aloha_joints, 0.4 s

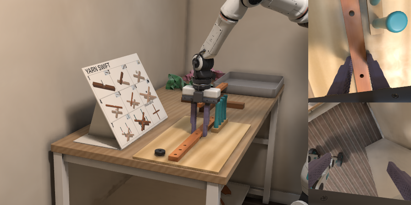R joints -10 121 23 98 122 -95 19, 386 -421 386, 0 0 -100, 0 -100 0, 128. L joints 7 108 -63 102 104 -34 -60, 218 580 22, 0 0 -100, -80 -59 0, 32. Torso joints 403. Base. Camera -950 1469 512, 83 -49 -25, -51 -86 2
[0.126, 1.885, -1.096, 1.788, 1.812, -0.592, -1.052, 0.25, -0.182, 2.116, 0.396, 1.717, 2.130, -1.653, 0.330, 1.00, 0.403, 0.000, 0.000, 0.000]

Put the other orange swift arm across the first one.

[0.190, 2.004, -1.097, 1.855, 1.905, -0.652, -1.110, 0.16, -0.182, 2.115, 0.396, 1.717, 2.129, -1.653, 0.329, 1.00, 0.404, 0.000, 0.000, 0.000]
